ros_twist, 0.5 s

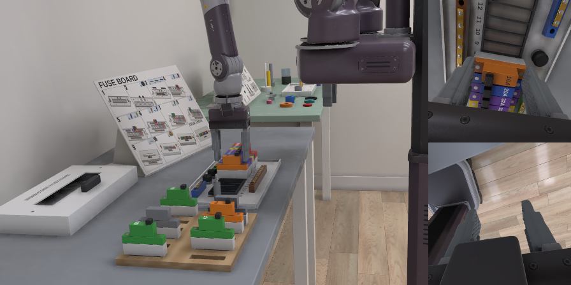R 186 -426 132, 0 0 -100, 0 -100 0, 58. L 326 89 78, 0 0 -100, 99 15 0, 62. Base. Camera -186 1347 427, 40 -89 -22, -92 -39 -6

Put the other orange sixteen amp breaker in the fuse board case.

right_twist: {linear: {x: 0.000, y: 0.000, z: 0.000}, angular: {x: 0.00, y: 0.00, z: 0.00}}
right_gripper: {position: 0.058}
left_twist: {linear: {x: -0.022, y: 0.064, z: 0.079}, angular: {x: 0.00, y: 0.00, z: 0.00}}
left_gripper: {position: 0.062}
cmd_vel: {linear: {x: 0.000, y: 0.000}, angular: {z: 0.000}}
